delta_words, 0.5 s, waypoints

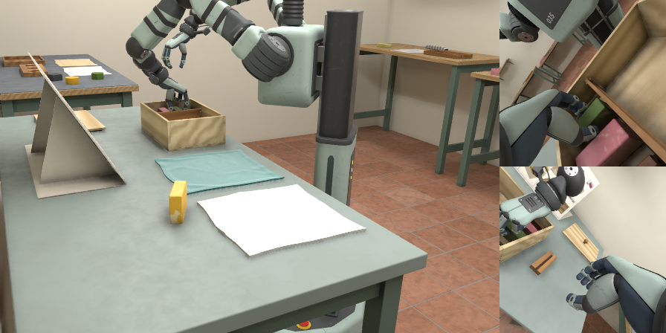R -262 241 1731, 0 100 0, -90 0 -43, 27, tips 13 19 104, 17 59 105, 3 59 105, -10 59 102. L -228 362 1531, 2 100 1, -89 2 -46, 20, tips 14 -21 104, 20 -53 105, 6 -53 106, -8 -36 47. Base. Camera 423, 1 34 94, 100 -2 0

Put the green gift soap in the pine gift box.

R near 1 tipaway 0 open 1t500500500i500500500m500500500r500500500 L right 0 open 2t500501500i500499500m500499500r500501501 B500500500
